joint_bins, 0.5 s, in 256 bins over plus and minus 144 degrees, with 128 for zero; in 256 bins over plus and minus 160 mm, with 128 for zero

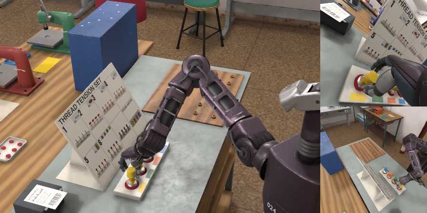R joints 8 117 -33 127 60 -69 119, 324 -471 84, 0 0 -100, 26 -97 0, 45, tips 13 10 104, 20 68 105, 5 68 105, -8 34 53, -18 33 48. Torso joints 606. Base. Camera 860 538 1127, -45 -69 -57, -83 56 -2

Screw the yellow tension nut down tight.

128 139 110 122 119 182 91 144 128 128 128 128 128 128 128 128 128 128 127 130 128 128 128 127 128 128 128
